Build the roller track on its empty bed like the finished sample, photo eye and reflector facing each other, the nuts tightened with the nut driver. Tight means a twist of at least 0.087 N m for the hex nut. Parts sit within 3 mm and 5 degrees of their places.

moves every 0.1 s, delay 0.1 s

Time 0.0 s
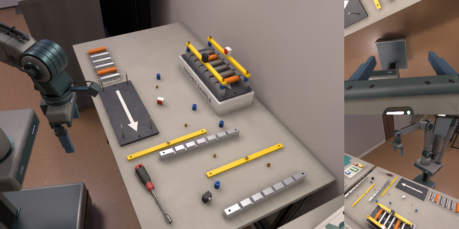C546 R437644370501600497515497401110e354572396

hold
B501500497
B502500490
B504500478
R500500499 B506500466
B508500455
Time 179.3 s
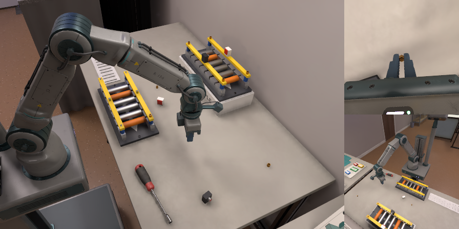C546 R518692406503600497523497403009e443586395

R468488507500450501500
R467488507500450500500
R466488508499450500500
R466489508499450500500
R466489508500450501500
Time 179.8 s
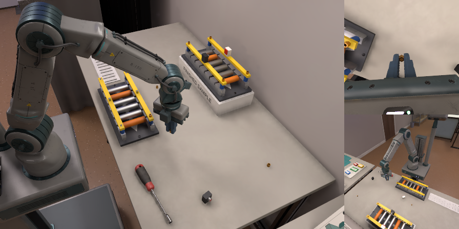C546 R501686410504600500590496457009e429578391

R466490507500450501500
R466491507500450501500
R465492508500450500500
R465491508500450500500
R464492508500450500500
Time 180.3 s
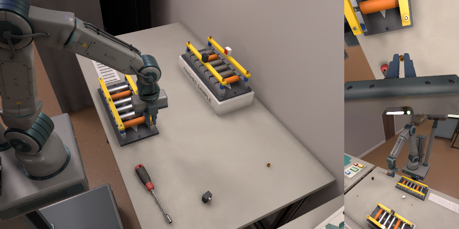C546 R483681413503600502590497542009e413573392

R463493508500450501500
R463494509500450501500
R462496510500453500500
R462500510500459500500
R472508508500474500500
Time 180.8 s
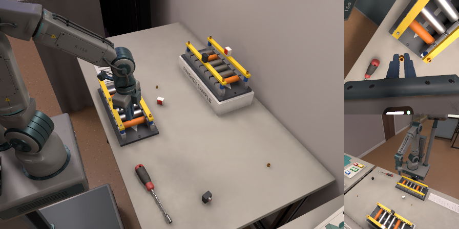C546 R464678417500600503526497597009e393571395

R485514504500489501500
R495512501
hold
hold
hold
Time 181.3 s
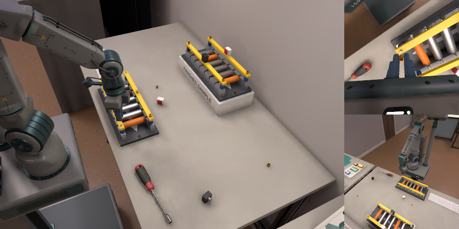C546 R456682419499600503503497600009e389571395

R501506500
R501512500
R501516499
R501516499
R500514499
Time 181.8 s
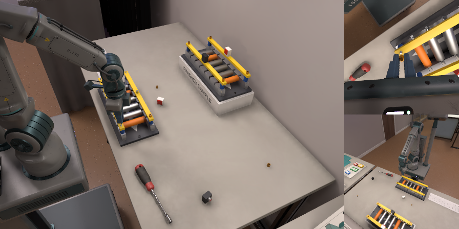C546 R456686419499600503503497600009e393571395

R501510499500499499500
hold
hold
R499500499
R499496499
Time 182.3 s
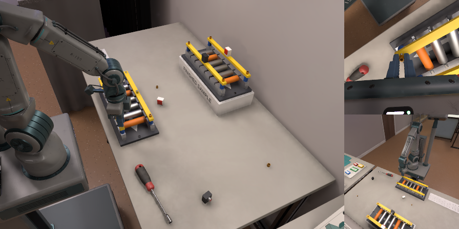C546 R456689419500600503502497600009e396571395

R499495500
hold
hold
hold
R500504500
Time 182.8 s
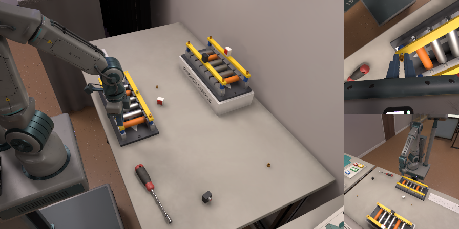C546 R456688418500600503502497600009e394571395

R500507500500500501500
R500506500
hold
R500501500
hold
R500501500500504500500
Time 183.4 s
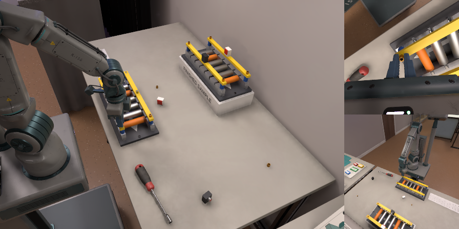C546 R456690418499600503502497600009e396571395

R500501500500524500500
R500501500500545500500
R500501500500558500500
R501501500500561500500
R501502500500561500500
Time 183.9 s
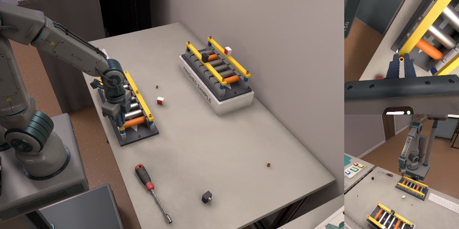C546 R456690419500600503551497586009e396571395

R501502501500560500500
R501502500500561500500
R501502500500561500500
R501502500500561500500
R501502500500561500500
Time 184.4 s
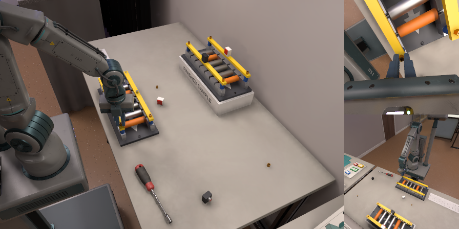C546 R456690420503600501600497497009e396571395

R501501500500561500500
R501501500500561500500
R500501500500560500500
R500501500500560500500
R500501500500561500500
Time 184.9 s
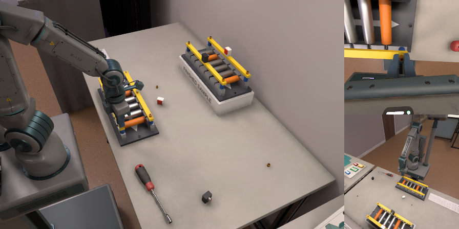C546 R457690420502600498546497411009e396571395

R500501500500561500500
R500501500500561500500
R500501500500560500500
R500501500500560500500
R500501499500561500500
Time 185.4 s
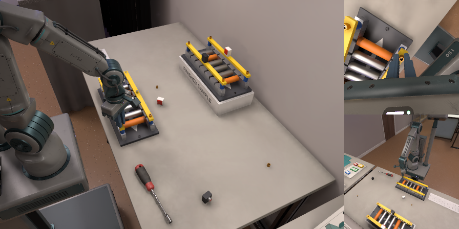C546 R457690419499600497445497416009e396571395

R500501500500561500500e500500504
R500501500500560500500
R500501500500562500500
R500501500500562500500
R500501500500561500500
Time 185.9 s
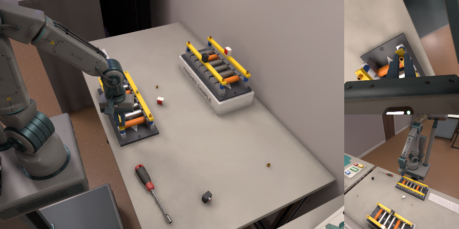C546 R457690418497600499400497507009e396571396

R500500500500557500500
R500500500500541500500
R500499500500523500500
R500499500500513500500
R500499500500511500500
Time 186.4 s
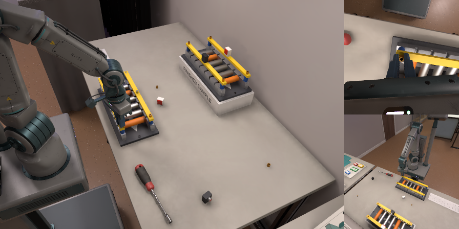C546 R456690418497600502436497577009e396571396

R500499500500511500500
R500498501500511500500
R500498501500511500500e495500506
R500497501500511500500e492501513
R500497501500512500500e490502521
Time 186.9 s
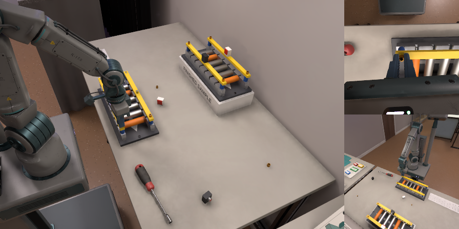C546 R456690418497600502453497588009e395571397

R500497501500511500500e490502523
R500498501500509500500
R500498501500505500500e495501511
Re496501507
hold
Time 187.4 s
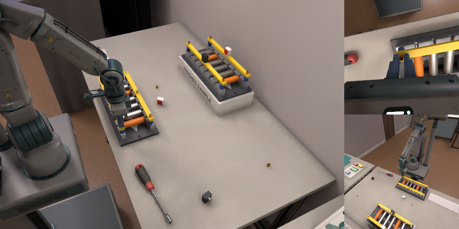C546 R456690418498600503468497595009e392571404

hold
R500500500500500500500
hold
hold
hold
R500499500500476500514e498500501
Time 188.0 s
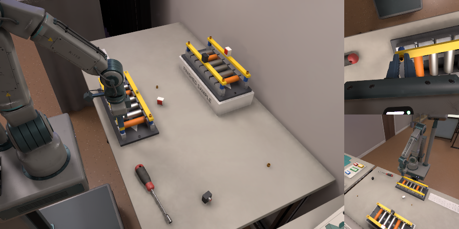C546 R456690418498600502468497595009e392572405

R500498500500451500510
R499498500500439500500
R499500500500439500500
R500501500500439500500
R500501500500438500500
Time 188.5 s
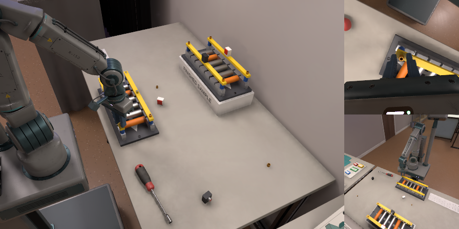C546 R456689418497600500412497548019e393571402

R501500500500438500500
R500500500500438500500
R500500500500440500500
R500500500500441501500
R500500500500440501500
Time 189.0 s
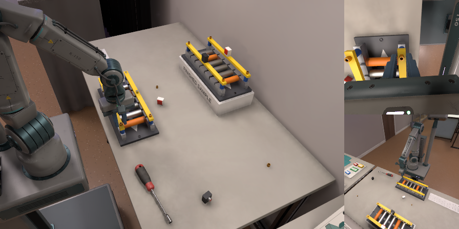C546 R457690419498600497417497445019e394571398

R501500500500439500500
R500500500500438500500
R500500500500438500500
R500500500500438500500
R500500500500439500500
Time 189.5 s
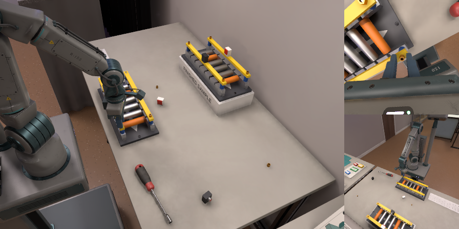C546 R457690420501600497509497400019e395571397

R500500500500439500500
R500500500500438500500
R500500500500438500500
R500500500500438500500
R500500499500439500500
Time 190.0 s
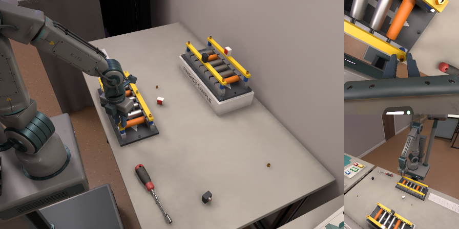C546 R456690420503600500592497462019e395571396

R500500499500439500500
R500500499500438500500
R500501500500440500481
R500501500500459500500
R500500500500484500500
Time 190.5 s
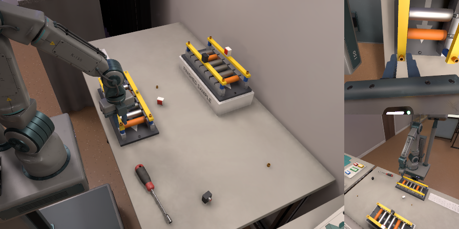C546 R456690419501600503578497563011e396571395

R500500500500517500500
R500500500500544500500
R500500500500559500500
R500500500500562500500
R500500500500562500500
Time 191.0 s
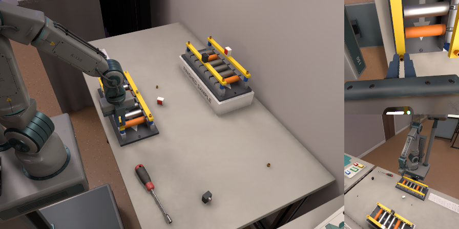C546 R456690419502600502594497533009e396571395

R500500500500562500500e499500504
R500500500500562500500
R500500500500562500500
R500500500500562500500
R500500500500562500500
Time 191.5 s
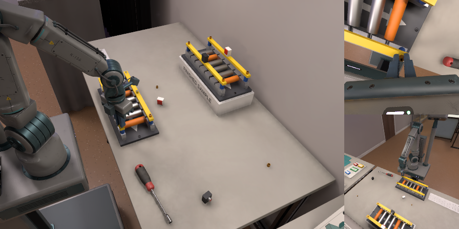C546 R457690420503600499573497431009e395571397

R500500500500562500500
R500500501500562500500
R500499500500562500500
R500499500501562500500
R500499500501562500500
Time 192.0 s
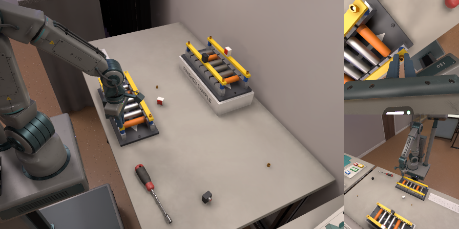C546 R457690419500600496473497404009e395571397

R500499500500562500500e498501504
R500499500500562500500
R500499500500562500500
R500499500500561500500
R500499500500562500500
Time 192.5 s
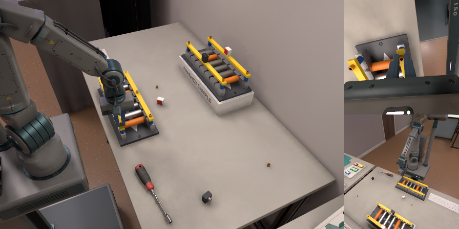C546 R457690418497600498402497480009e395571398

R500499500500562500500
R500499500500560500500e497500507
R500499501500547500500
R500499501500533500500
R500499501500523500500
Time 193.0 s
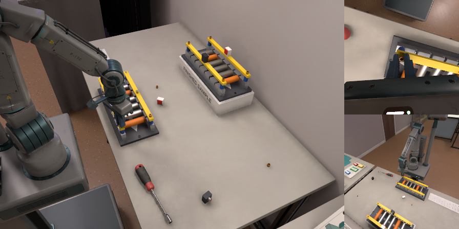C546 R456690418497600502432497573009e394571400

R500500500500521500500
R500499501500520500500e496501508
R500499501500519500500e492502520
R500500501500513500500
hold
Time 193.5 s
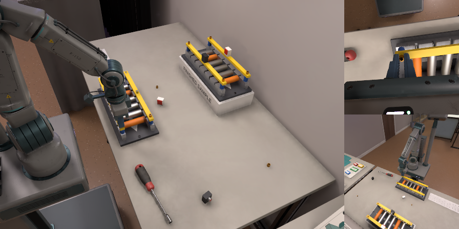C546 R456690418497600503464497593009e393571403

hold
hold
R500500500500475500514e496501508
R500499500500451500510
R500499501500439500500
